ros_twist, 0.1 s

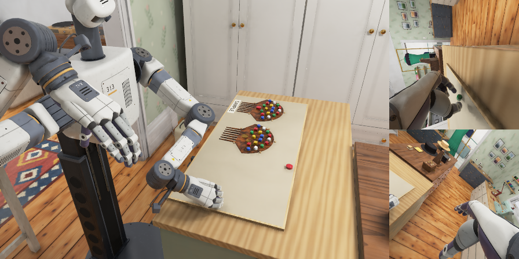R 400 -400 442, 0 0 -100, 100 0 0, 96, tips 15 -12 123, 21 106 124, 4 106 125, -13 107 122, -28 104 102. L 497 -67 35, 25 71 -66, -94 34 0, 13, tips 15 -27 125, 15 -66 125, 6 -43 74, -10 -40 66, -21 -39 59. Base. Camera 738 -768 759, -34 78 -52, 92 38 -4

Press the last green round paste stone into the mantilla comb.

right_twist: {linear: {x: 0.000, y: 0.000, z: 0.000}, angular: {x: 0.00, y: 0.00, z: 0.00}}
right_gripper: {position: 0.096}
right_thumb: {thumb_x: 0.000, thumb_y: 0.000, thumb_z: 0.000}
right_index: {index_x: 0.000, index_y: 0.000, index_z: 0.000}
right_middle: {middle_x: 0.000, middle_y: 0.000, middle_z: 0.000}
right_ring: {ring_x: 0.000, ring_y: 0.000, ring_z: 0.000}
right_little: {little_x: 0.000, little_y: 0.000, little_z: 0.000}
left_twist: {linear: {x: 0.018, y: 0.025, z: -0.024}, angular: {x: 0.00, y: 0.00, z: 0.00}}
left_gripper: {position: 0.013}
left_thumb: {thumb_x: 0.000, thumb_y: 0.000, thumb_z: 0.000}
left_index: {index_x: 0.000, index_y: 0.000, index_z: 0.000}
left_middle: {middle_x: 0.000, middle_y: 0.000, middle_z: 0.000}
left_ring: {ring_x: 0.000, ring_y: 0.000, ring_z: 0.000}
left_little: {little_x: 0.000, little_y: 0.000, little_z: 0.000}
cmd_vel: {linear: {x: 0.000, y: 0.000}, angular: {z: 0.00}}
